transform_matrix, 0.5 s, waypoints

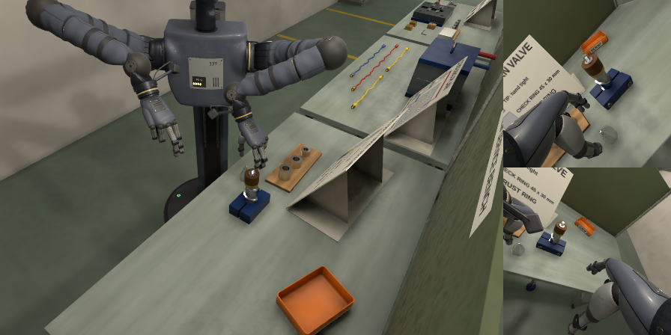R 461 -94 213, 0 0 -100, 81 58 0, 96, tips 15 -12 123, 24 105 124, 6 106 125, -10 40 66, -21 39 60. L 405 153 95, 0 0 -100, -79 -61 0, 70, tips 15 -4 124, 24 -90 125, 6 -90 126, -10 -40 63, -22 -40 57. Base. Camera 1279 80 838, -75 7 -66, 5 100 5
right matrix: -0.583 0.812 0.001 0.461 0.812 0.583 0.001 -0.094 0.000 0.001 -1.000 0.213; gripper: 0.096; thumb: 0.015 -0.012 0.123; index: 0.024 0.105 0.124; middle: 0.006 0.106 0.125; ring: -0.010 0.040 0.066; little: -0.021 0.039 0.060
left matrix: 0.614 -0.789 0.000 0.405 -0.789 -0.614 0.002 0.153 -0.002 -0.001 -1.000 0.095; gripper: 0.070; thumb: 0.015 -0.004 0.124; index: 0.024 -0.090 0.125; middle: 0.006 -0.090 0.126; ring: -0.010 -0.040 0.063; little: -0.022 -0.040 0.057
base: 0.000 0.000 0.000

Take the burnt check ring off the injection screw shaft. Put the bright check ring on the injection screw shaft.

right matrix: -0.580 0.814 0.004 0.461 0.814 0.580 0.002 -0.094 -0.001 0.004 -1.000 0.213; index: 0.023 0.106 0.124
left matrix: -0.022 -1.000 -0.003 0.424 -1.000 0.022 0.005 0.181 -0.005 0.003 -1.000 0.096; gripper: 0.075; thumb: 0.015 -0.002 0.124; index: 0.024 -0.092 0.125; middle: 0.006 -0.092 0.126; ring: -0.010 -0.040 0.065; little: -0.021 -0.040 0.059
